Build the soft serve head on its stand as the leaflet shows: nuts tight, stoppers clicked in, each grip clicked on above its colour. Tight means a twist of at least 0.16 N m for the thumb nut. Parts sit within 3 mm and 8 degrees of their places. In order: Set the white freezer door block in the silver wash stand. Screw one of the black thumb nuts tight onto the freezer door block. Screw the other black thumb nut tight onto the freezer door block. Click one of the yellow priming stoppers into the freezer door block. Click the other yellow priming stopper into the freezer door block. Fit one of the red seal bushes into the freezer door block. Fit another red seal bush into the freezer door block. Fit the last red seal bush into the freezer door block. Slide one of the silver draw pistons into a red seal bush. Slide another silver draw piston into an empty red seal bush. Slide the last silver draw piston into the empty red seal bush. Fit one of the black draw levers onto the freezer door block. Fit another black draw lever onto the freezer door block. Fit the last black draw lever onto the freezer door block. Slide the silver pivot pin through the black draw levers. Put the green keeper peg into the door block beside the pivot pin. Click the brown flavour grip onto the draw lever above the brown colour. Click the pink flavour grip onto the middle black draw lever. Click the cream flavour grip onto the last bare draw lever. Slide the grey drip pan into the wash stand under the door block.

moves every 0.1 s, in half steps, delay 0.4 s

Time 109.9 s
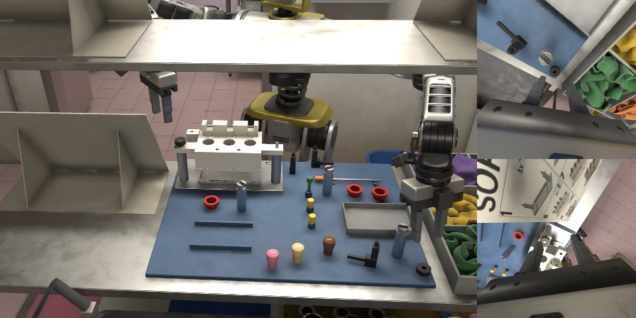C533 R450634516500600500437500578054e427578585 L596665429505598483596500527042e611605507

R490492506500464500500
R490494504500464500500 L500500500
R488496504500464502500
R488496504500464502500
R490494506500464500500e498498506
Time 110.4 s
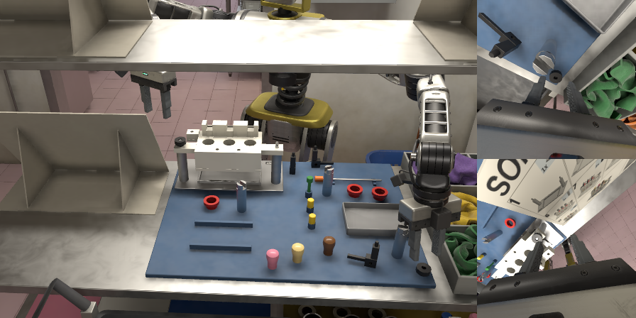C533 R447633518500600499414501552054e425580587 L596672427505598482596500527042e609608507

R490494504500468500500e498496506
R492494504500472500500
R494496502500480500500
R494498502500488500500
R496500500500494500500
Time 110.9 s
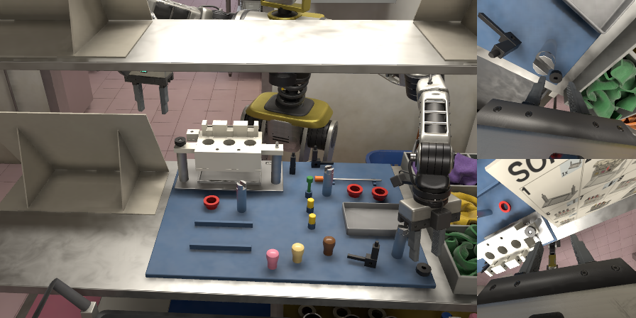C533 R445632519500600500403500524054e424580588 L596672427505598482596500527042e610608507

hold
hold
hold
L500506498
L500512496
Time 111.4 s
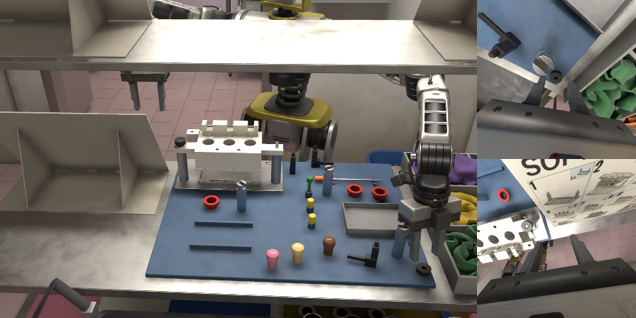C533 R443631519500600499400500507054e423581589 L596672427505598482596500527042e610608507

L500520494
L502522492
L502526492
L500526492
L498522494
L500516494
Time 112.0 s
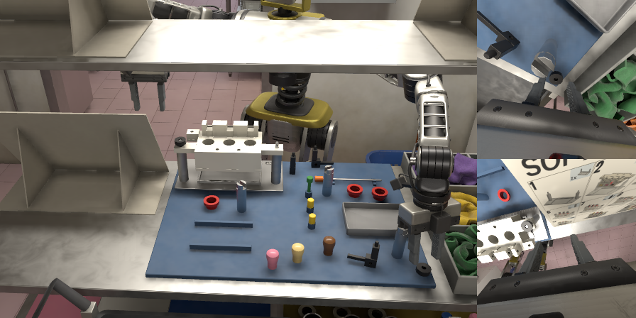C533 R443631519500600499400500507054e423581589 L596675426505598482596500527042e607610506

L502510496
hold
hold
hold
L500498500500498500494
